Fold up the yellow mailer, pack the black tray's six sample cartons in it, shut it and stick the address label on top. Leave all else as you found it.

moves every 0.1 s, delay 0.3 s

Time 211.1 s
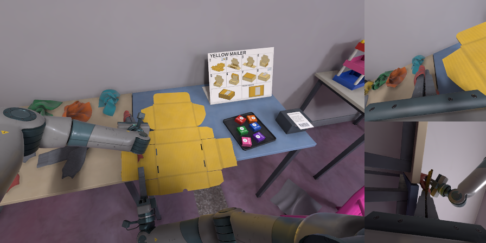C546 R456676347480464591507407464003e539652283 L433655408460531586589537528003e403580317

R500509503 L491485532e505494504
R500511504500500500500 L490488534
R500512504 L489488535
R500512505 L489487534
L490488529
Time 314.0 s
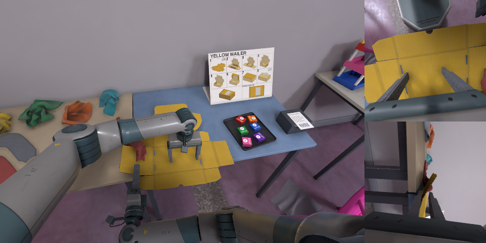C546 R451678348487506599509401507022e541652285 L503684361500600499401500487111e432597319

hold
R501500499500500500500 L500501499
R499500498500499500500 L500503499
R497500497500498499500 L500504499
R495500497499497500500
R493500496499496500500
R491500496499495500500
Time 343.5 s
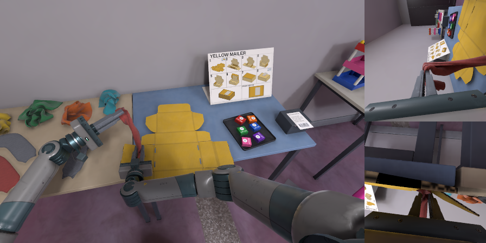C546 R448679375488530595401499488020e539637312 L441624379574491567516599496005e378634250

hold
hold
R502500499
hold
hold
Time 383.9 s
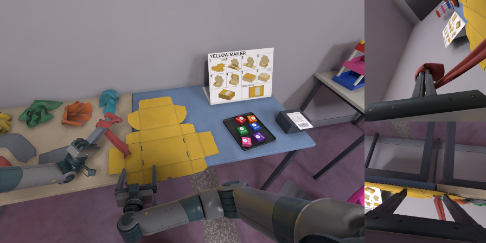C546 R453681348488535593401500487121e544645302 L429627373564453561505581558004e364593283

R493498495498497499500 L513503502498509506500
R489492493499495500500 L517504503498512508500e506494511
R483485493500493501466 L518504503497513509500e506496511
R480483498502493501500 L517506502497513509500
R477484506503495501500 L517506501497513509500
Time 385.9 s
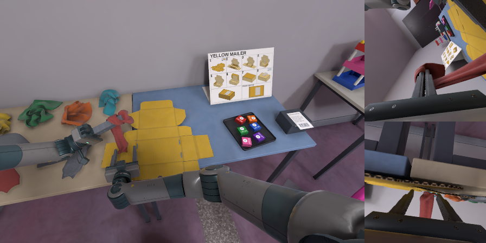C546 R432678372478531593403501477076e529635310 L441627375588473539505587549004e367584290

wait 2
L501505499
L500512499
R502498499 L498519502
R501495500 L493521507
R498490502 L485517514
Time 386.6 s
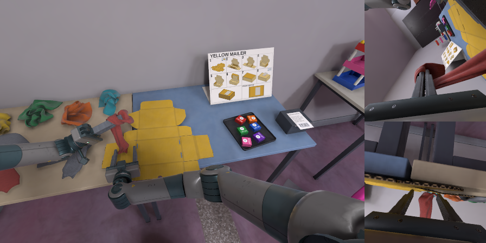C546 R432678371478531592403500476076e530635310 L441627375588472539505587549004e367585290

R495488506500501500500 L479510519
R494490510500506500500 L483503515
R495496514500510500500
R496501514
R498504513501505500500
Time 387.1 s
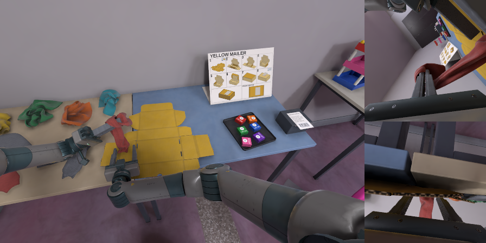C546 R431676373479531593403501477076e527634311 L434635380588473538505587550004e374593294

R501507510 L501495499
R501508505 L502491499
R501506501 L502486499
R501503499 L502482498
R501501498 L501479498
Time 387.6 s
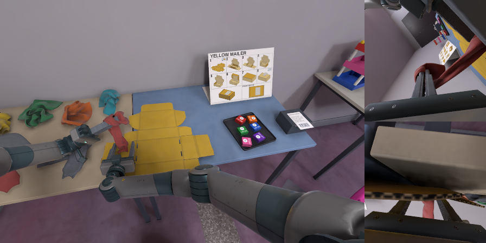C546 R430678379488530594401501487076e520632308 L433635381588472539505587549004e374592293

L500478499
L501479500
L502482499
L502487499
L501491499
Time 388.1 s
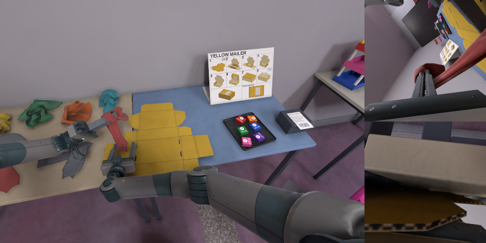C546 R429679379487530595401501487076e519632308 L433627381588473539505587549004e369586292

hold
hold
L502497500
hold
R502502499499499499491
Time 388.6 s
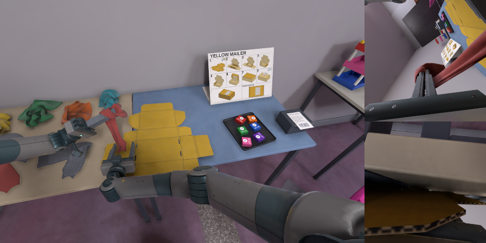C546 R429678379487530595401500487076e519632308 L433624381588472539505587549004e368584292

R501502499
R498502499499500499484 L501496499
R496502498 L501495499
R494503498499500499489 L501493499
R494503498 L501492499
R495503498499500499490 L501490499
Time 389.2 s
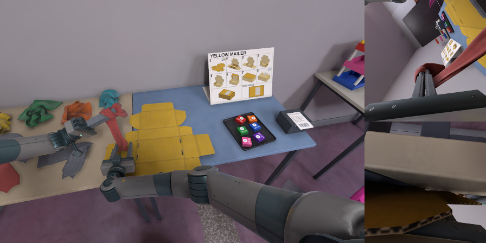C546 R428678379487530595401500486055e518632307 L433623381588472539506587549004e368584292

R495503498 L501488500
R496503498498500499497 L501487500
L501485500
L502484500e498490502
L502483500e498489502
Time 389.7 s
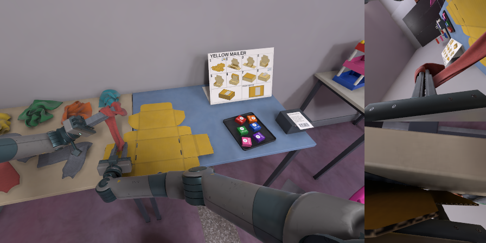C546 R426678379487529595401501486035e515631306 L433621381588472539506587549004e367582291

L503482500e498489503
R502506497 L502482500e497489501
R502507497498500500505 L502481500e497489501
L501479500e496489500
L501478500e496489500
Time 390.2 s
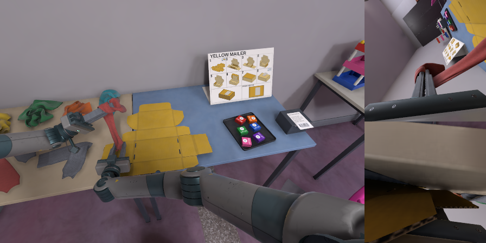C546 R424677379487529595401501486032e514630306 L433616381588472539506587549004e365578290

R504509497497499499497 L502481500e497490500
Le500493503
hold
hold
hold
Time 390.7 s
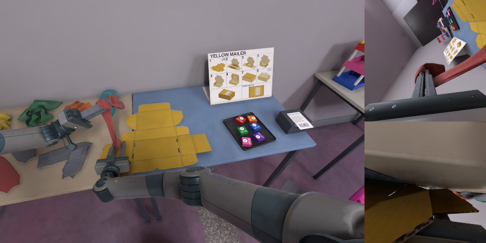C546 R424676379486528595401499486034e514630306 L433610381587472540506587548004e362574289

hold
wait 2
L502488501
L502484501
R504508498 L502480501
R502500499 L502487499
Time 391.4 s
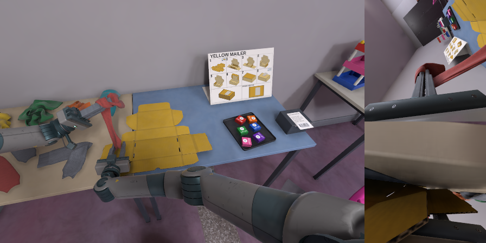C546 R424677379486529595401499486034e514630306 L433610381588472539506587548004e362574289

L502487498
R501497499 L501487497
R501496499 L501487498
L501486498
R501497499 L501486499
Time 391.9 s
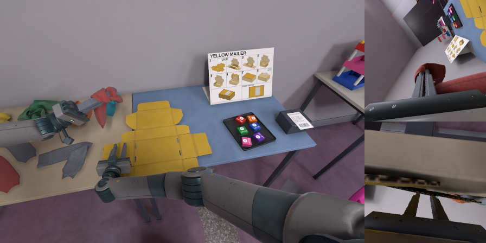C546 R425679378487531594401500486033e515631306 L433602381588473539505587549004e360568288

L501485499
R501497499 L501485499
L502485499
L502490499
hold
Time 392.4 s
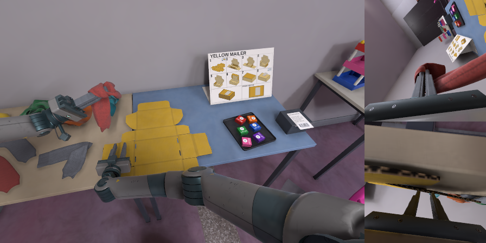C546 R425678378487531594401500486033e515631306 L433596381588473539505587549004e358565286

hold
hold
hold
hold
hold
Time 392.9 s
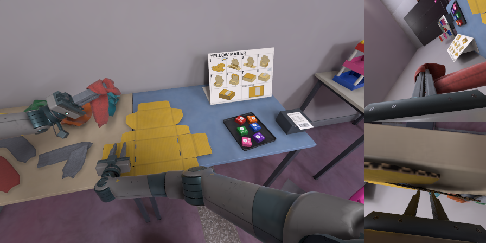C546 R425678378487531594401500486033e515631306 L433594381588473539505587549004e358563286

hold
hold
hold
hold
hold
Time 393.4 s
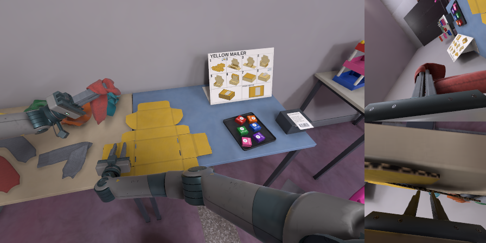C546 R425678378487531594401500486033e515631306 L433594381588473539505587549004e358563286

hold
hold
hold
hold
hold
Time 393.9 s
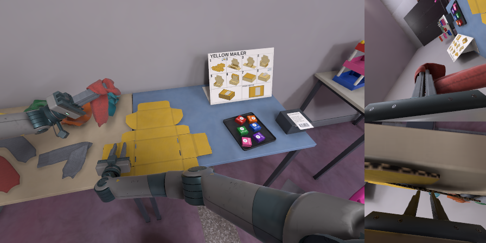C546 R425678378487531594401500486033e515631306 L433594381588473539505587549004e358563286

hold
hold
hold
hold
hold
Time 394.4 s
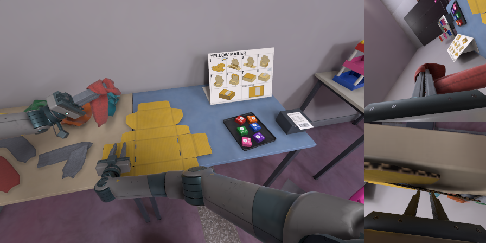C546 R425678378487531594401500486033e515631306 L433594381588473539505587549004e358563286

hold
hold
hold
hold
hold
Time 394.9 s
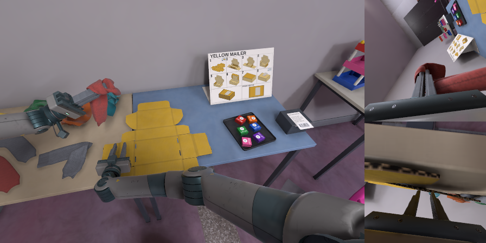C546 R425678378487531594401500486033e515631306 L433594381588473539505587549004e358563286

hold
hold
hold
hold
hold
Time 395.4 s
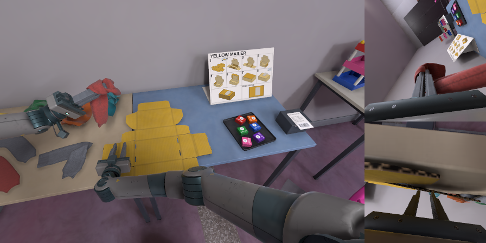C546 R425678378487531594401500486033e515631306 L433594381588473539505587549004e358563286

hold
hold
L496497500498497498500
L488495501495494497500e493497491
L474492504489488494500e484493478
L461488506484482491500e477489467
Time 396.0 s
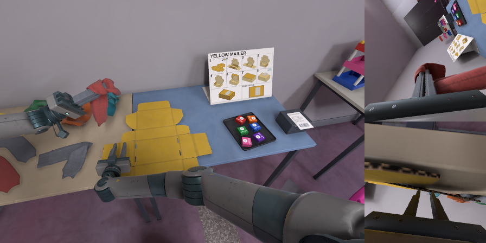C546 R425678378487531594401500486033e515631306 L433594381588473539505587549004e358563285

L453486506480478489500e472490456
R501497499500500500487 L451487506478477487500e473491453
R501491501 L460488505479480484500e480496462
R501484502500500500480 L470492505480484479500
R499480505497500500500 L478493506480486470500
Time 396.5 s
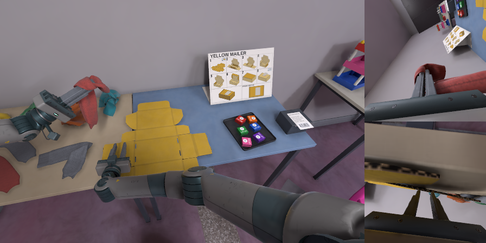C546 R425678378487531594401500486029e515631307 L418589384572474564507595531004e348559270

R498481507493500499500 L480495506479487462500
R495489511485500497500 L480494505478486456500e497509491
R493497513477499496500 L478494504477486453500
R490503515471499496500 L479494504476485452500
R489505516468498496500 L480494504477485453500
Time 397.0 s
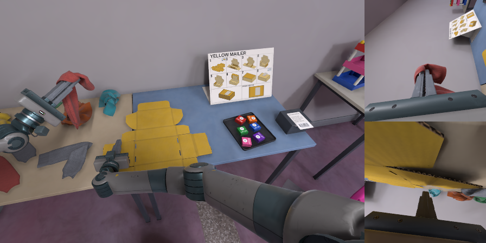C546 R424672380487536592401501486000e516628311 L405586387543475587543590505004e343562260

R489506514469498496500 L482494504479486457500e500488502
R490506511472498496500 L485495503482488461500
R494511506481499498500 L489497503488489462500
R497515503489499499500 L493498502494488460500
R500518501 L495499502498485456500
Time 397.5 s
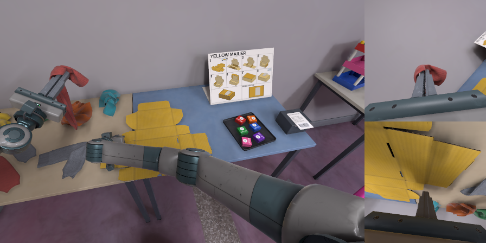C546 R419674387490573568401501484000e507615317 L395584389508489599592540497004e343559259

R502515500498500500500 L496499501500483451500e511515522
R508510500 L496500501500482449500e513512525
R516505501 L495500501500481448500e512511523
R524501503 L495499502500481448500e511509521
R528499504 L495498502500482448500e511506519
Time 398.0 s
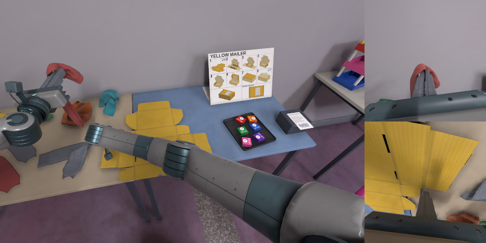C546 R418681389491582557402501482000e502611316 L392584390486499599597481513004e345562264

R531499506 L495499502500482448500e509504516
R531499506 L495499502500482449500e508503514
R531498506 L497499501502483454500
R531498506 L499499501504482459500
R532498506 L500500500507479461500
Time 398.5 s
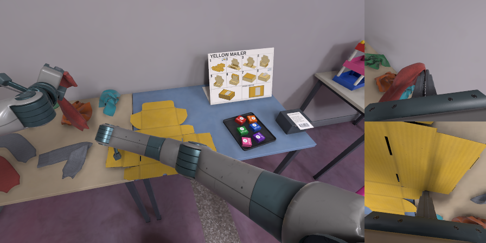C546 R427682390491582557402501483000e512616320 L389584391465519592547419535004e349565272

R531499506 L501500501510475459500
R529499505 L501501500511471457500e519518523
R524499504 L501501500512469456500
R514495502 L501501499512469456500
R505490500 L501502499512469456500
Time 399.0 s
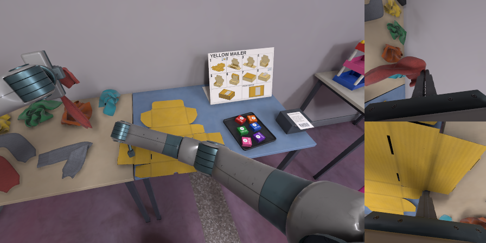C546 R441681394490582557402501483000e529621324 L388585392458540581467410527004e355571281

R498481499 L501501500513469456500
R496476498 L501502500513469456500e520519516
R496477498 L501502500512471459500
R497482498 L501501500510475463500
R499488499 L501500500508481472500
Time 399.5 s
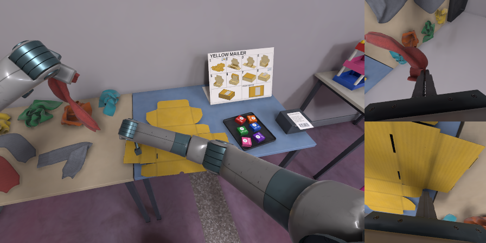C546 R445678395491582557402501483000e532621326 L387586392455557569414452483004e364580289

L501499500506487481500
L501499500503493491500
hold
hold
hold
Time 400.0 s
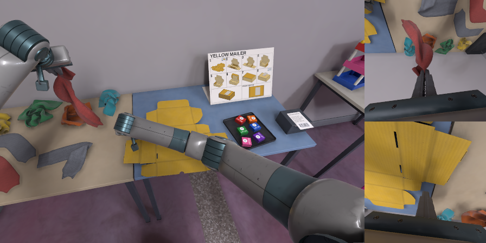C546 R444672394491582557402501483000e531619327 L387587393463567564412497452004e368585291

hold
hold
L502498499
hold
hold
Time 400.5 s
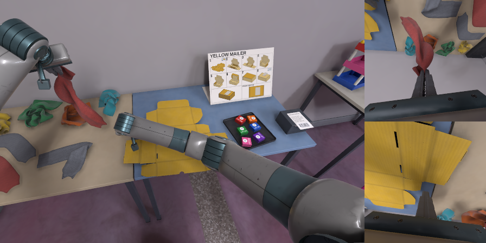C546 R444672394491582557402501483000e531619327 L387587393463568564413500450004e369586292

hold
L501498499500500499500
hold
hold
hold
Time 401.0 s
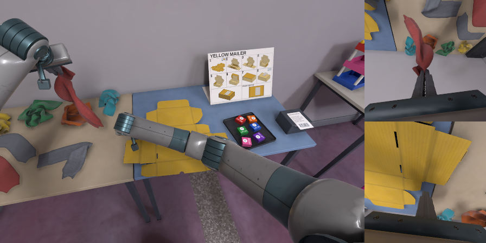C546 R444672394491582557402501483000e531619327 L387587393463567564413500450004e369585292

hold
hold
hold
hold
hold
